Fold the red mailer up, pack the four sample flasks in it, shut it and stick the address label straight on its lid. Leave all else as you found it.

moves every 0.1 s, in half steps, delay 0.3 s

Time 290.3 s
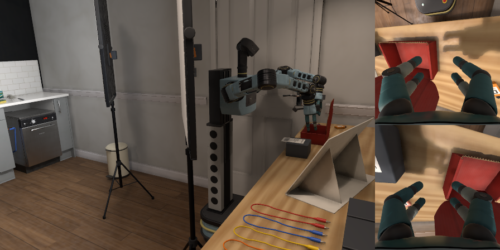C515 R673613647519598504536489593052t519466631i519534631m481534631r481466631e595540613 L709610720484595474555531578057t519537632i519463631m481463631r481537631e677549799

R518502416493482504500 L531498578516516488500
R517508418493484502500 L532500574516516488500
R519512420493486502500 L530502568513514489500
R522516423495486503500 L530506561513512489500
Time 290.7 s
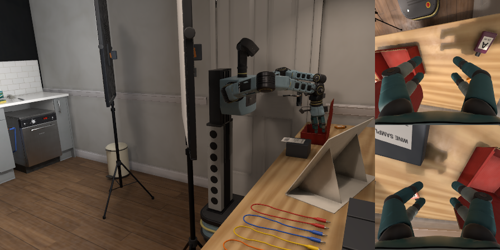C515 R676613632516599503524493597052t519466631i519534631m481534631r481466631e593543611 L715610734489598483564520575057t519537632i519463631m481463631r481537631e675552804

R527520428495486503500 L527516556511510490500
R529522435496486501500 L523528554510508492500
R528522447494488500500 L521538549508508494500
R530522456494490500500 L519544546508508494500
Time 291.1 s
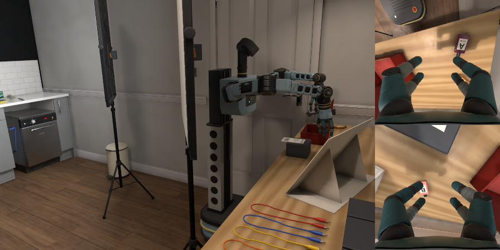C515 R680615617513599502514496599052t519466631i519534631m481534631r481466631e596549611 L722611747495599491571510570057t519537632i519463631m481463631r481537631e672554808

R529526466 L518546544508508494500
R527530474 L517544539508506494500
R524534479 L514542535506506493500
R520532485 L511534528505504495500
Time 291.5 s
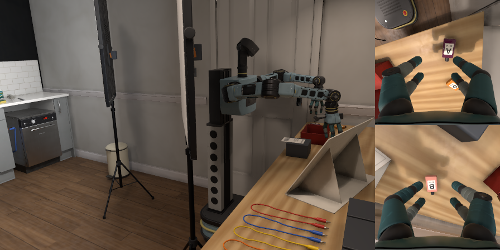C515 R685619608512599500507499600052t519466631i519534631m481534631r481466631e602554615 L726618755498600496574504567057t519537632i519463631m481463631r481537631e671556810

R513522491 L505524520503504497500
hold
hold
hold
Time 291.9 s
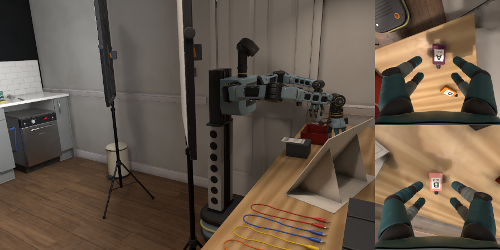C515 R689624606512599500507499600052t519466631i519534631m481534631r481466631e606558618 L728624760500600499576501565057t519537632i519463631m481463631r481537631e671558810

hold
hold
hold
hold
L496496499
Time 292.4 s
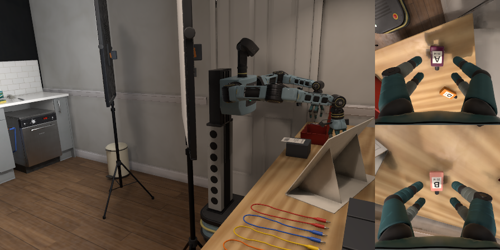C515 R690625605512599499507500600052t519466631i519534631m481534631r481466631e607559619 L728625761501600499577500564057t519537632i519463631m481463631r481537631e670558811

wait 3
R496508499 L498506500
R496518499 L496514499
R499528498e510516511 L496526499
R499534498e512518511 L496532499
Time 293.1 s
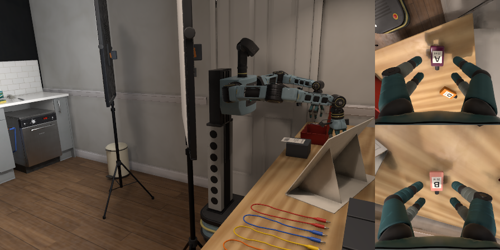C515 R690625605512599499507500600052t519466631i519534631m481534631r481466631e607559619 L728625761501600499577500564057t519537632i519463631m481463631r481537631e670558811

R501538496e512522516 L496538501e505514495
R501542496e512526516 L496540501
R501544496 L496542501
R500540498 L496538501
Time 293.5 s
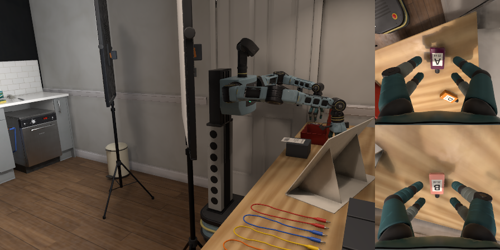C515 R690631605512599500507499600052t519466631i519534631m481534631r481466631e609562620 L728630761501600499577500564057t519537632i519463631m481463631r481537631e671559810

R498536500500502498500 L496534499
R496530499 L496528499
R496518499 L496518499
R496510499500500500500
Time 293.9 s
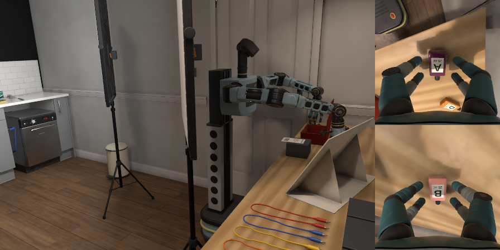C515 R691637604512599500507499600052t519466631i519534631m481534631r481466631e610565622 L728637761500600499577500564057t519537632i519463631m481463631r481537631e671561810

R496502501
hold
hold
hold
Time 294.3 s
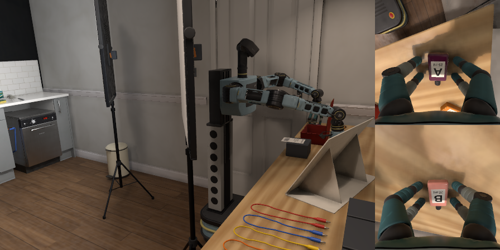C515 R691640604513599500508499600052t519466631i519534631m481534631r481466631e611568623 L728640761501600499577500564057t519537632i519463631m481463631r481537631e672562809

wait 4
Rt500505500i500495500m500495500r500505500 Lt500495500i500505500m500505500r500495500
hold
Lt500495500i500505500m500505500r500495500
Rt500505500i500495500m500495500r500505500 Lt500495500i500505500m500505500r500495500
Ri500495500m500495500r500505500 Lt500494500i500505500m500505500r500495500
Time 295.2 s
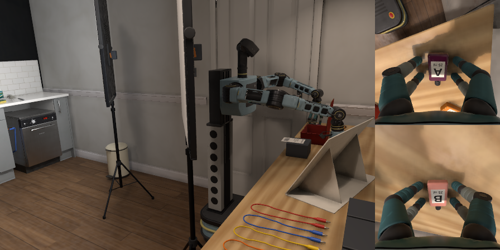C515 R691640604513599500508499600046t519469631i519532631m481531631r481469631e611568623 L728640761501600499577500564051t519533632i519466631m481466631r481534631e672562809

Rt500504500m500495500r500505500 Lt500494500i500505500m500505500r500495500
Rt500504500i500495500m500495500r500505500 Lt500494500i500505500m500505500r500495500
Rt500504500i500495500m500500501r500500501 Lt500494500i500505500m500505500r500495500
Rt500501500i500499500m500499500r500501500 Lt500496500i500505500m500505500r500495500
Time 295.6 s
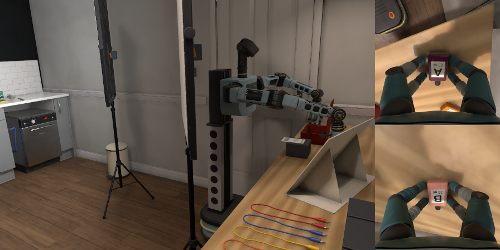C515 R691640604513599500508499600038t519473631i519527631m481527631r481474631e611568623 L728640761501600499577500564041t519528632i519471631m481471631r481530631e672562809

Rt500505499i500492498m500491498r500509498 Lt500499499i500501500m500501500r500495500
Rt500509497i500485495m500482494r500517494 Lt500495498i500506498m500505498r500495499
Rt500513496i500480493m500478492r500521492 Lt500490497i500514496m500513496r500488497
Rm500480493r500520493 Lt500485495i500521493m500521493r500482494
Ri500481494 Lt500485495i500522493m500521493r500481493
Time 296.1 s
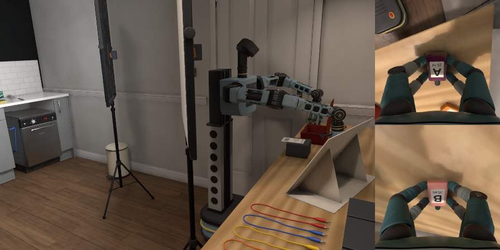C515 R691640604513599500508499600034t519475631i519526631m481525631r481475631e611568623 L728640761501600499577500564035t519524632i519473632m481474632r481525631e672562809

hold
hold
L496482501m500521493
L496466501
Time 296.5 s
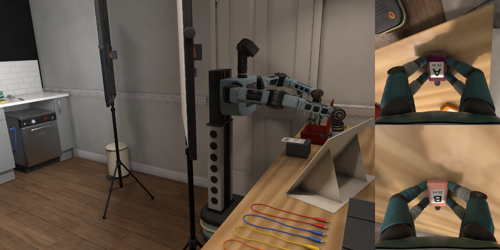C515 R691641604513599500508499600032t519476630i519525630m481525631r481476631e611568623 L728640761501600499577500564032t519522631i519474631m481475631r481524631e672562809

L496454501
L496450501
L497448497500498500500
L494448490502496500500
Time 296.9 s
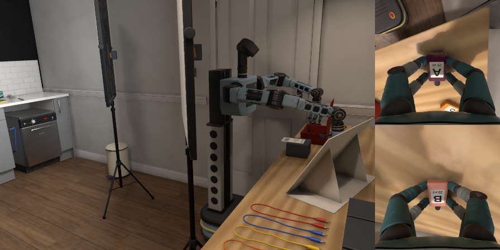C515 R691640604513599500508499600032t519476630i519525630m481525631r481476631e611568623 L728636761501600499577500564032t519522631i519474631m481475631r481524631e671561810

L491446479502494500500
R494498500 L487442464500492500500
R492488500 L480442449500492500500
R489476501 L477442438500490500500
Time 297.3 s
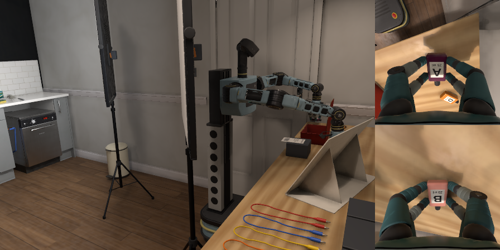C515 R691640604513599500508499600032t519476630i519525630m481525631r481476631e611568623 L727627760501600499576500566032t519522631i519474631m481475631r481524631e670560811

R489466501 L472450431500490500500
R487460503 L471460427500490500500
R484456504500504500500 L471470427500490500500
R483452508500508500500 L471480427500488500500e525474459
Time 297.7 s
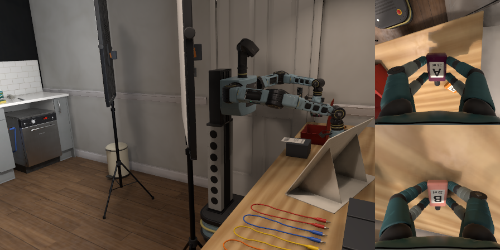C515 R690638604513599500508499600032t519476630i519525631m481525631r481476631e610567621 L725619752501600499572500569032t519522631i519474631m481475631r481524631e672558809

R481448511500512500500 L469484426500486500500
R476446512502514500500 L466486423500486500500
R473444516502516500500 L463488420498486500500
R469446517502516500500e473456483 L462492416498486500500
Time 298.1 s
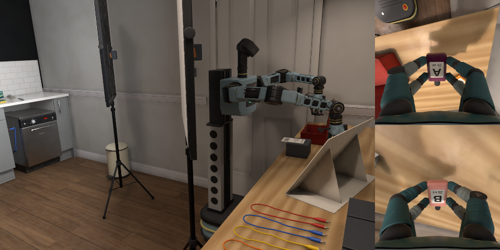C515 R688631605513599499511500599032t519476630i519525630m481525631r481476631e607562618 L720614740501600500568499574032t519522631i519474631m481475631r481524631e675555804

R468448521500518500500 L462492414498486500500
R465454524500518500500 L462492414500486502500
R462462527502518500500 L462494414500486502500
R461470531502518500500 L462496414498486500500
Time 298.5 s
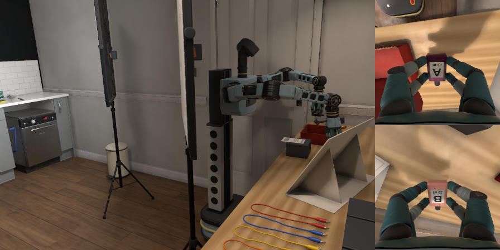C515 R684622608513599498519499598032t519476630i519525631m481525631r481476631e602554614 L715613726502600500561499579032t519522631i519474631m481475631r481524631e679551796

R462476536502518500500 L459500411498490500500
R465480539502518500500 L456502408498492500500
R466482543501518502500 L454502406
R470484546500518502500 L456502406498496500500
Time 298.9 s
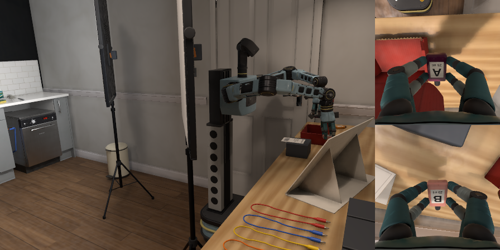C515 R678616613513599497531499595032t519476630i519525630m481525631r481476631e595547610 L708612709501600500554499584032t519522631i519474631m481475631r481524631e684548782

R471484550500516502500e491476502 L463506420498496500500e505492425
R472486553500516500500e493476504 L468514438
R471488557502514500500e495478505 L479526462
R473490557502514500500 L487542480
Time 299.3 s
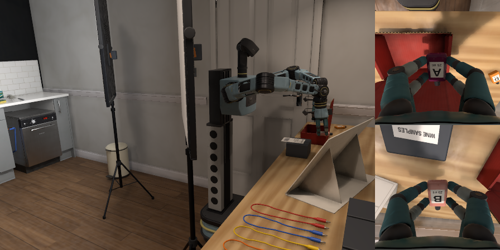C515 R673613621512599495541500591032t519476630i519525630m481525631r481476631e592543610 L701613694501600500551499586032t519522631i519474631m481475631r481524631e686547769

R473492555502512500500 L493558494
R476494552502512500500 L496570499
R480496546500510500500 L498570501
R481496541500510500500 L496564499
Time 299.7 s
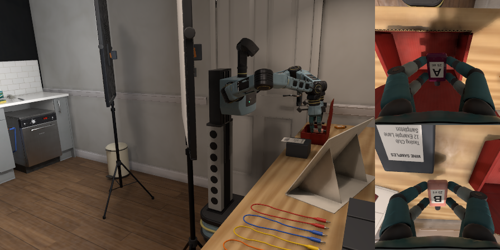C515 R670611629512599494548499588032t519476630i519525630m481525631r481476631e590540610 L698618689501600500551499586032t519522631i519474631m481475631r481524631e686548764

R487496528 L496558501t500487497
L496554501
R497498505 L498550501
L500542502
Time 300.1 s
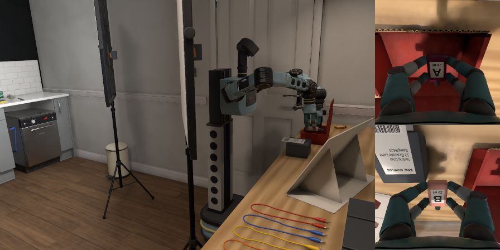C515 R666611636512599494553499585032t519476630i519525630m481525631r481476631e590538611 L698630689501600500551500586032t519522631i519474631m481475631r481524631e687553762

L500528502
hold
hold
hold
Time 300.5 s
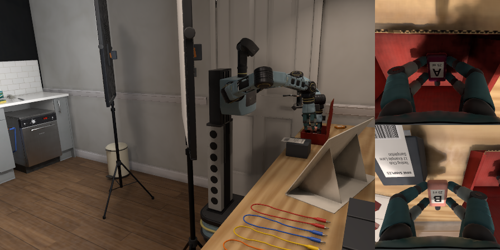C515 R666611637511599494554499584032t519476630i519525630m481525631r481476631e590537611 L698638689501600500551500586032t519522631i519474631m481475631r481524631e687557761

hold
hold
hold
R500498502
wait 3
Lt500490497i500517495m500516495r500486495
L498500500t500497499i500506499m500506499r500495499
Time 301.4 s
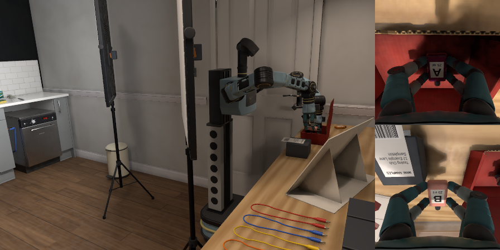C515 R666611637511599494554499584032t519476630i519525630m481525631r481476631e590537611 L698639689501600499551500586032t519522631i519474631m481475631r481524631e687557760

Lt500501500i500499500m500499500r500501500
Lt500503500i500497500m500497500r500503500
Lt500505500i500495500m500495500r500505500
Lt500507500i500494500m500494500r500505500
Lt500505500i500498500m500497500r500503500
Lt500502500i500501500m500499500
Li500502500m500501500
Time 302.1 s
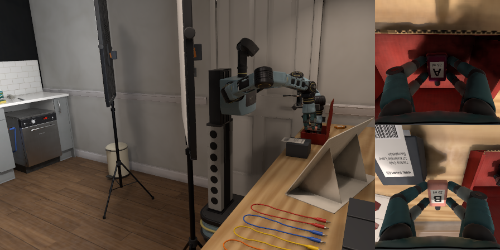C515 R666611637511599494554499584032t519476630i519525630m481525631r481476631e590537611 L698639689501600499551500586041t519527631i519470631m481471631r481528631e687557760

L500500502
L500498502
L500484502
L498464501
L498448501
L498438501
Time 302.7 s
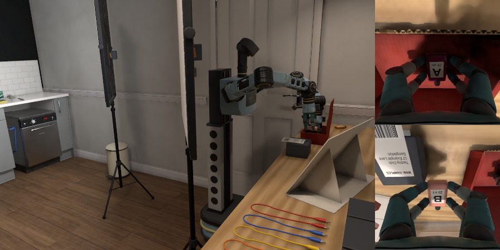C515 R666611637511599494554499584032t519476630i519525630m481525631r481476631e590537611 L698639689501600500551500586044t519530631i519470631m481470631r481530631e687557760

L500430502
L500424502
L502416507e494462509
L505414512500498500500
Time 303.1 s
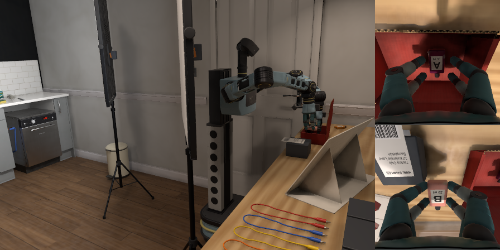C515 R666611637511599494554499584032t519476630i519525630m481525631r481476631e590537611 L698631689502600499551500586044t519530631i519470631m481470631r481530631e687554762

L512430526500494500500
L519452540500492500500
L528472561500488498500
R499500504 L537480580500486498500
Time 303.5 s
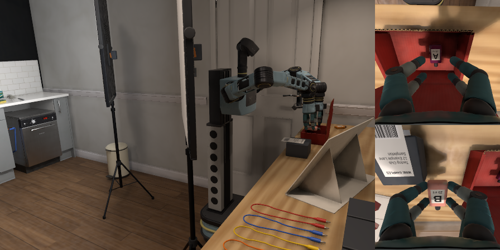C515 R666611637511599494554499584032t519476630i519525630m481525631r481476631e590537611 L699617690502600499550500586044t519530631i519470631m481470631r481530631e686548764

R503500513 L548486595501484496500
R508498527 L556488603501484496500
R510498540 L562492605501482496500
R513498547e530494526 L565496601501480496500
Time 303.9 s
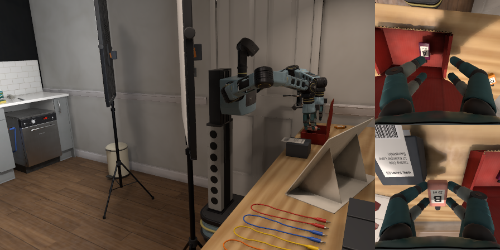C515 R666611638511599494554499584032t519476630i519525630m481525631r481476631e591537612 L705612702503600499543500590044t519530631i519470631m481470631r481530631e685547777

R516498552 L569500592501476496500
R519498554 L572504582501472494500e487508536
R520500559 L576510573500468494500
R523502562 L578516566500466494500
